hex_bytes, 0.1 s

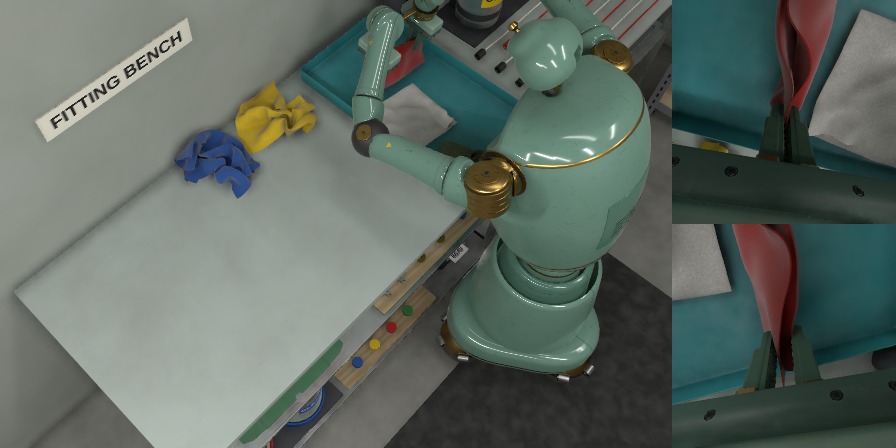R 225 1467 1416, -12 99 7, -72 -13 68, 16. L 113 1469 1303, -7 99 12, 72 13 -69, 3. Base. Camera 2330, 1 87 49, 100 -1 0

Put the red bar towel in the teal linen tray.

7FD83C845800800800E108007C8848800800800F40800800800
